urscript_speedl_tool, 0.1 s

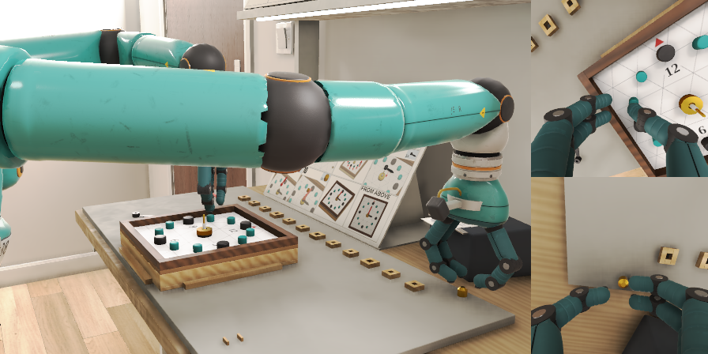R 265 307 701, 0 100 1, -61 -1 79, 20, tips 0 -19 129, 12 18 131, -12 18 130. L -97 260 962, 2 99 13, -12 13 -98, 18, tips 0 18 146, 12 -17 147, -12 -17 146. Base. Camera 337, 0 22 97, 100 1 0

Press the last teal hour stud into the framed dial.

speedl(in_tool([0.000, 0.000, 0.000, 0.00, 0.00, 0.00]), a=5) # right
rq_move(215) # right
set_thumb([0.000, 0.000, 0.000]) # right
set_index([0.000, 0.000, 0.000]) # right
set_middle([0.000, 0.000, 0.000]) # right
speedl(in_tool([-0.008, 0.011, 0.023, 0.00, 0.00, 0.00]), a=5) # left
rq_move(217) # left
set_thumb([0.000, 0.000, 0.000]) # left
set_index([0.000, 0.000, 0.000]) # left
set_middle([0.000, 0.000, 0.000]) # left
set_base([0.000, 0.000, 0.00])
